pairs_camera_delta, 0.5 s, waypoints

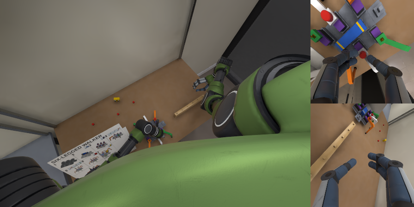R 308 -114 935, -77 45 46, -64 -51 -58, 27, tips 0 -22 146, 12 21 147, -12 22 147. L 7 226 884, 0 38 93, 98 19 -8, 21, tips 0 20 145, 12 -18 146, -12 -19 147. Base. Camera 1006, 0 -38 -93

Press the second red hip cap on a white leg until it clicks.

R: position x=+0 y=+0 z=+0 grip=+1 thumb thumb_x=+0 thumb_y=+0 thumb_z=-1 index index_x=+0 index_y=+0 index_z=+0 middle middle_x=+0 middle_y=+0 middle_z=+0 | L: position x=+3 y=+3 z=+9 grip=+1 thumb thumb_x=+0 thumb_y=+0 thumb_z=+0 index index_x=+0 index_y=+0 index_z=+0 middle middle_x=+0 middle_y=+0 middle_z=+0 | base forward=+0 left=+0 turn_left=+0.0
